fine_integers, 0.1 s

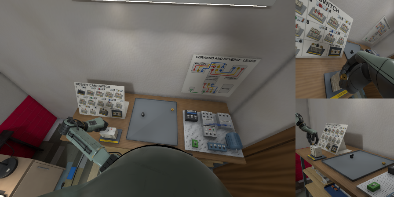R 393 430 110, 0 0 -100, 77 -64 0, 17, tips 20 38 148, 30 73 150, 8 75 150, -14 51 68. Base. Camera 103 15 952, 60 13 -79, 21 -98 0
39251,42973,10961,28447,13305,27,1681,1954,3802,14803,3017,7333,14992,814,7453,14973,-1358,5133,6754,0,0,0

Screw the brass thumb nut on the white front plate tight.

39253,42999,11300,28441,13363,15,198,2146,5002,14446,2955,6702,14785,743,6689,14701,-1354,5094,6774,-3,-3,1
